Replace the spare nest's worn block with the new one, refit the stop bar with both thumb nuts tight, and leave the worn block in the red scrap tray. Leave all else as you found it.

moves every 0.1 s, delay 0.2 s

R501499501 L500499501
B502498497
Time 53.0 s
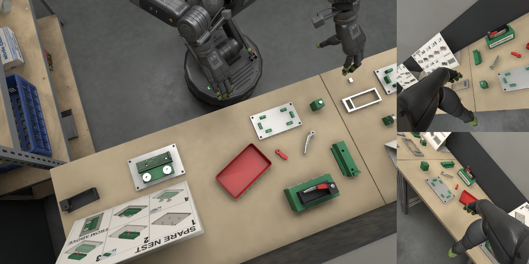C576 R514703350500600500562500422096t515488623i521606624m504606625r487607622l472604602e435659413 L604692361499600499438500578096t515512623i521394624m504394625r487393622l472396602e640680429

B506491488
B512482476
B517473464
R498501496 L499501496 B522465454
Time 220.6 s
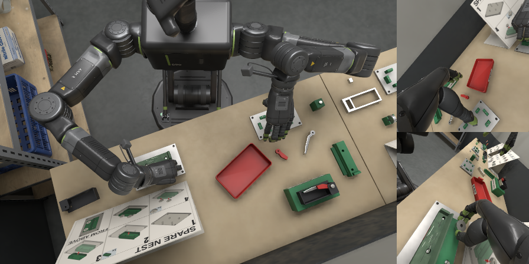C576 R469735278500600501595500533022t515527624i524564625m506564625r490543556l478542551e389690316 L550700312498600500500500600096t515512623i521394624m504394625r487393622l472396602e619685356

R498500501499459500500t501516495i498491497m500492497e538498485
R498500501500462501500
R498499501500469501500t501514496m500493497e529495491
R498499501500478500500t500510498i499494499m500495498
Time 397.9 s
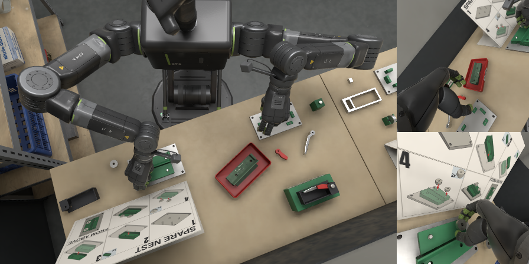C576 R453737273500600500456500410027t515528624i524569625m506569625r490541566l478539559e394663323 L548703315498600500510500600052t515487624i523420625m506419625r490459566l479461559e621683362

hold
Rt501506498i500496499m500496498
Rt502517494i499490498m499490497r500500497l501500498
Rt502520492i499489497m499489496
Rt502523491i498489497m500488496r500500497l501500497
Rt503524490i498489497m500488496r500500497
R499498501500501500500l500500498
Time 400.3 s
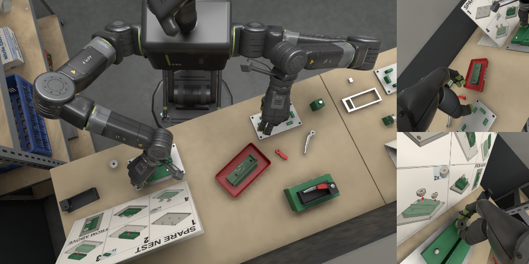C576 R453737272500600500423500436018t510533623i525566625m507567625r490543556l478542551e404662318 L548703315498600500510500600052t515487624i523420625m506419625r490459566l479461559e621683362

R499499501500519500500
R499498501500520500500
R498498501500519500500t517536481m498482492
R498498501500515499500
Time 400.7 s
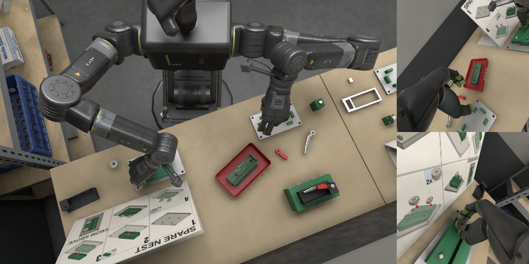C576 R453737272500600500412500452018t509534623i525566625m507567625r490543556l478542551e408662316 L548703315498600500510500600052t515487624i523420625m506419625r490459566l479461559e621683362

R499498500500510499500t518536481i495481493m499486493
Rt519536481i494480493m500489495
hold
hold
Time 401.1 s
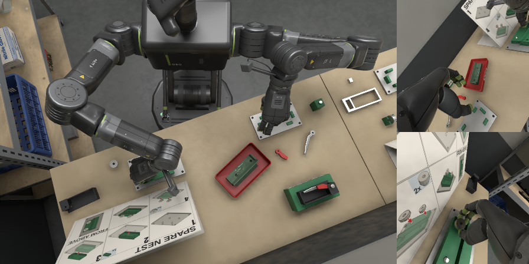C576 R453737272500600501404501471015t509535623i526567625m505563623r490543556l478542551e412664315 L548703315498600500510500600052t515487624i523420625m506419625r490459566l479461559e621683362

R499498499499505500500
R499498496499509500500t517535481i498478492m501494498
R499498495499514500500
R499498495499517500500e511501497
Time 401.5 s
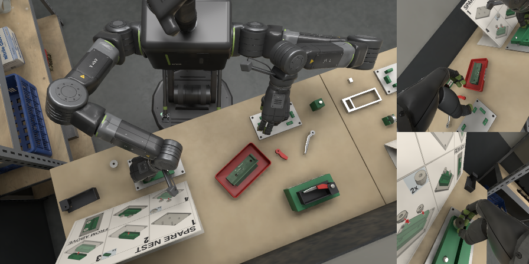C576 R453737273500600501404500474014t513535623i522569625m505559622r490543556l478542551e412664315 L548702315498600500510500600052t515487624i523420625m506419625r490459566l479461559e621683362

R499498495499519500500
R498498494499519500500i497477491
R497498494499516499500t518533482i496476491m500499500
R497498495499512499500
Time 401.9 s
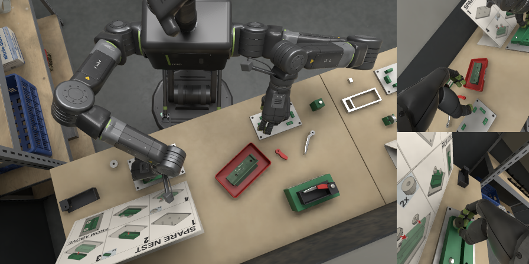C576 R453737273500600501400500495011t512537622i524568625m506557622r490543556l478542551e416665313 L548703315498600500510500600052t515487624i523420625m506419625r490459566l479461559e621684361

R498498495499507500500
R498498495t510533484i498478494m500491496
hold
hold
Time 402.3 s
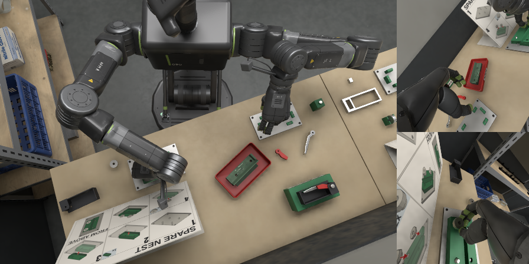C576 R453737273500600501401500511008t510539622i521568625m506556622r490543556l478542551e417667312 L548702315498600500510500600052t515487624i523420625m506419625r490459566l479461559e621684361

Rt512528485i499478492m499494497
R498497495t511524488i499480493m499495498
R499496499t510509497i499487497m500502502r500498504l501499503
R499493500t508491503i500496499m501510504r500496506l501497505
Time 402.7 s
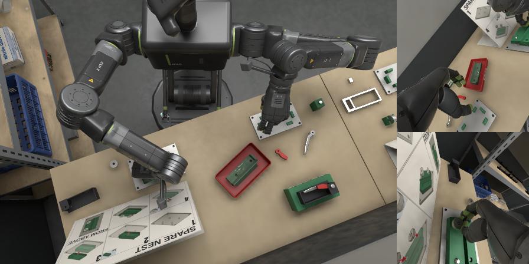C576 R453737273500600501401499513000t507545620i523566626m506552620r490543556l478542551e418667312 L548702316498600500510500600052t515487624i523420625m506419625r490459566l479461559e621684361

R500489499t508484504i500499500m501512505r500499505l500498504
R500489498t508484503m501512504r500500503
R500493499t507488502m500505501r500500502l500500502
Rt503495501m500501500r500500502
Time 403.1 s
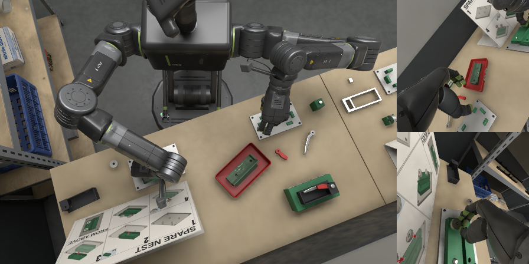C576 R453735274500600501401500513012t511536623i523566626m506560624r490540562l479539556e417665313 L548703315498600500510500600052t515487624i523420625m506419625r490459566l479461559e621684361

Rt499500500r500500502
Rt498503500i501499499r500500502l500500502
Rr500500502
hold
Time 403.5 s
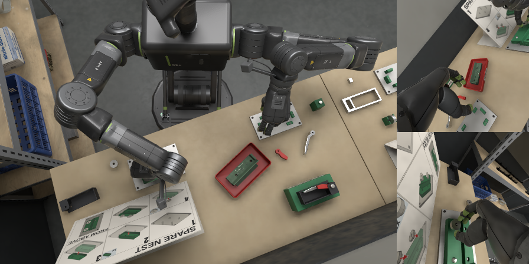C576 R453734273500600500401500512023t516527624i523565626m506565625r490540564l478539558e417665313 L548703315498600500510500600052t515487624i523420625m506419625r490459566l479461559e621684361

R499499501500499500500t500495500i500507500m500506500l501500501
R499499501500497500500t500491500i499510501m500509500
R499499500500495499500e500495502
R499499500500494499500t500496500
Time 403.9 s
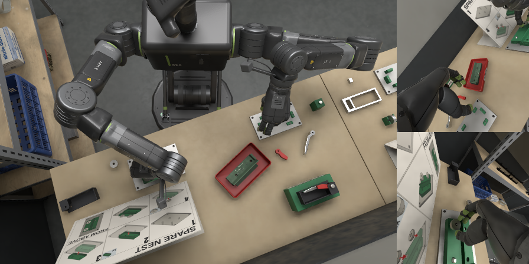C576 R453734273500600500401500511027t515526625i524568625m506568625r490540566l479539559e417665313 L548703315498600500510500600052t515487624i523420625m506419625r490459566l479461559e621684361

R499498500500492500500e503489505
R499500500500489500500
R499498499499488500500
R499499499500488500500e496495504
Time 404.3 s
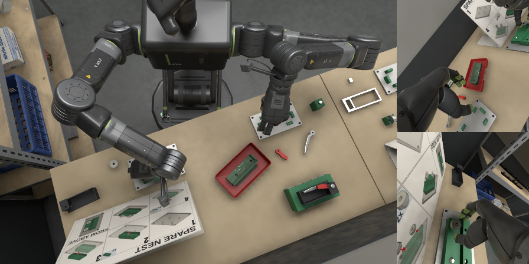C576 R453734273500600500400500501039t515520625i523574626m506574625r490540566l479539560e417662314 L548703315498600501510500600052t515487624i523420625m506419625r490459566l479461559e621683362

R499499499500488500500
R499499499500487500500
R499499499500487500500
R499499499500487500500
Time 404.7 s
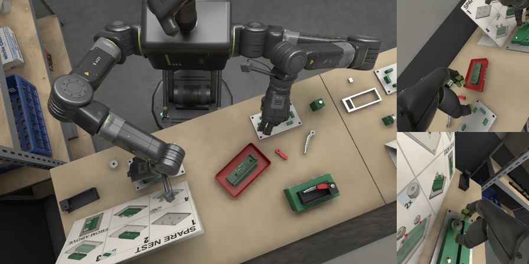C576 R453734272500600500401500484039t515520625i523574626m506574625r490540566l479539560e416660316 L548703315498600500510500600052t515487624i523420625m506419625r490459566l479461559e621683362

R499499500500487500500
R499499500499488499500e489502502
R499499501499488499500
R499500501500488500500
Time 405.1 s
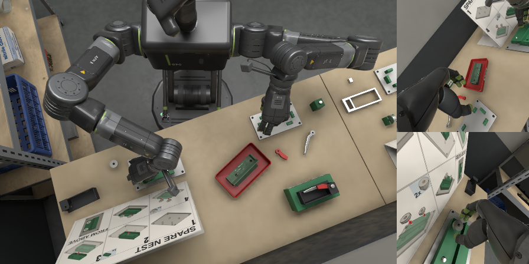C576 R453734272500600501406500466039t515520625i523574626m506574625r490540566l479539560e413659317 L548703315498600500510500600052t515487624i523420625m506419625r490459566l479461559e621683362

R499500501500488500500
R500500501500487500500
R499500501500487500500
R499499501500488500500
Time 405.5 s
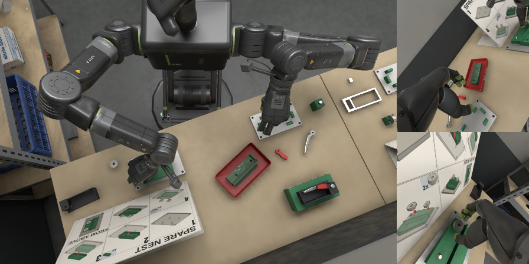C576 R453734272500600500414500449039t515520625i523574626m506574625r490540566l479539560e408660318 L548703315498600500510500600052t515487624i523420625m506419625r490459566l479461559e621683362

R499499501500488500500
R499499501500488500500
R499500501500487500500
R499500501500487499500
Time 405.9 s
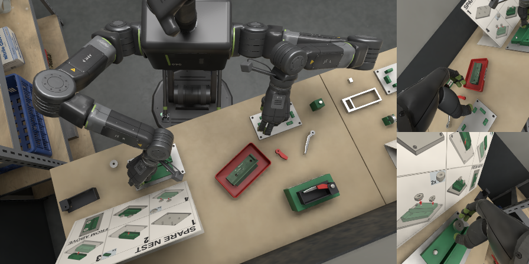C576 R453734272500600501423500436039t515520625i523574626m506574625r490540566l479539560e405660319 L548703315498600500510500600052t515487624i523420625m506419625r490459566l479461559e621683362

R499500502500488499500
R499500501499488500500e490499505
R499500501499487500500
R499501501500487500500
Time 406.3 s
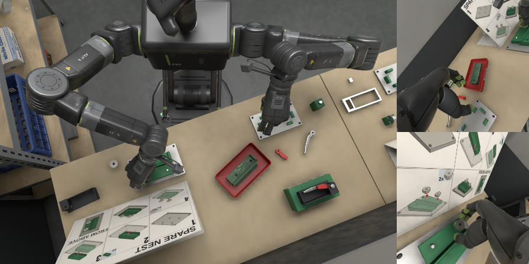C576 R453734272500600501436501424039t515520625i523574626m506574625r490540566l479539560e400660321 L548703315498600500510500600052t515487624i523420625m506419625r490459566l479461559e621683362

R499503501500489500500
R500504501500490500500
R499504501500492500500
R499503501500494499500
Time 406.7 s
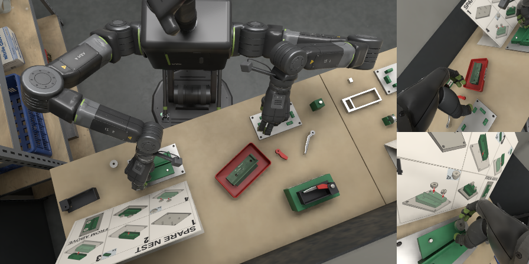C576 R453736272500600500449500414039t515520625i523574626m506574625r490540566l479539560e396661323 L548703315498600500510500600052t515487624i523420625m506419625r490459566l479461559e621683362

R499502502
R499501502t498498500
R499500502500499500500
hold
